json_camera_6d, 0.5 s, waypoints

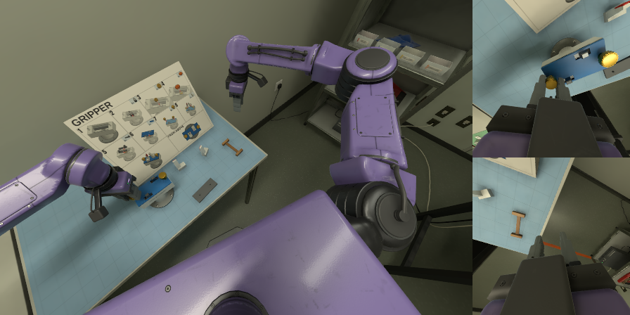R 9 -218 681, 0 50 86, 24 -84 49, 34. L -331 120 522, 0 50 86, 100 -9 5, 24. Camera 627, 0 -50 -87
{"right": {"position": [0.009, -0.218, 0.681], "rotation": [-0.971, -0.205, 0.120, 0.238, -0.840, 0.487], "gripper": 0.034}, "left": {"position": [-0.331, 0.120, 0.522], "rotation": [-0.099, -0.860, 0.500, 0.995, -0.086, 0.050], "gripper": 0.024}}

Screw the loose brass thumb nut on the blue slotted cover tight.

{"right": {"position": [0.010, -0.217, 0.682], "rotation": [-0.971, -0.206, 0.119, 0.238, -0.840, 0.488], "gripper": 0.034}, "left": {"position": [-0.331, 0.119, 0.521], "rotation": [-0.095, -0.865, 0.493, 0.995, -0.082, 0.047], "gripper": 0.039}}
